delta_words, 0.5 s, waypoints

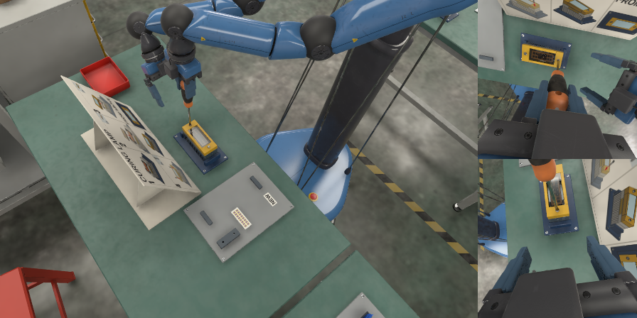R -162 871 704, 37 82 -44, -76 0 -65, 92. L -107 751 629, 0 100 -1, -63 1 77, 31. Base. Camera 1824, 5 88 48, 100 -5 0

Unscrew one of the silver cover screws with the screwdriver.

R left 1 down 1 tipaway 0 L left 1 down 5 near 1 ccw 30 close 30 B500500500
